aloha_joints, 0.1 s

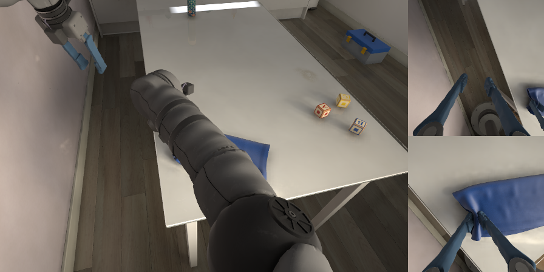R joints 63 -16 -78 39 68 -88 75, 631 128 759, 29 -5 -96, 13 -99 9, 8. L joints 69 49 -65 69 96 -94 52, 684 447 906, 27 4 -96, 13 -99 0, 44. Camera 272 -82 1290, 60 25 -76, 41 -91 2
[1.209, 0.861, -1.140, 1.200, 1.675, -1.639, 0.913, 0.36, 1.092, -0.281, -1.356, 0.676, 1.192, -1.541, 1.317, 0.06]

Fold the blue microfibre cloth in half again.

[1.210, 0.861, -1.140, 1.199, 1.675, -1.640, 0.914, 0.36, 1.094, -0.236, -1.377, 0.728, 1.229, -1.522, 1.320, 0.04]
